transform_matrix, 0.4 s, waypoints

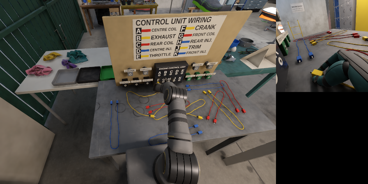R 588 -263 10, 58 -58 -57, -71 -71 0, 5, tips 13 26 105, 13 51 107, 5 36 62. Base. Head -8 49. Camera 17 148 706, 65 -9 -75, -14 -99 0
matrix: 0.401 -0.709 0.581 0.588 -0.403 -0.705 -0.583 -0.263 0.823 -0.001 -0.569 0.010; gripper: 0.005; thumb: 0.013 0.026 0.105; index: 0.013 0.051 0.107; middle: 0.005 0.036 0.062
base: 0.000 0.000 0.000
head: -0.141 0.855

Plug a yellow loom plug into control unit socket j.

matrix: 0.402 -0.709 0.580 0.589 -0.405 -0.706 -0.582 -0.263 0.822 -0.001 -0.570 0.009; gripper: 0.000; thumb: 0.015 0.044 0.099; index: 0.016 0.034 0.099; middle: 0.005 0.036 0.059
